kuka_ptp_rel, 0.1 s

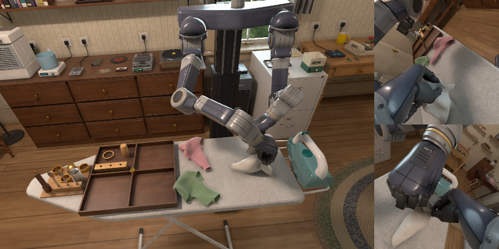R joints 10 66 -54 52 83 -84 -59, 559 -2 991, -7 0 -100, -3 100 0, 0, tips 17 44 125, 22 56 126, 4 50 125, -13 47 122, -28 49 109. L joints -7 33 -11 92 39 -100 -63, 470 2 978, 17 0 -98, 4 100 1, 0, tips 17 -41 122, 21 -56 125, 4 -55 125, -12 -50 122, -27 -52 110. Torso joints 645. Base. Camera 1123 -302 1649, -77 3 -64, 8 100 -5

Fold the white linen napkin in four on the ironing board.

R: GRIP(0.5)
L: PTP_REL {A1 0.11, A2 -0.29, A3 -0.04, A4 -0.32, A5 -0.07, A6 0.45, A7 -0.43}
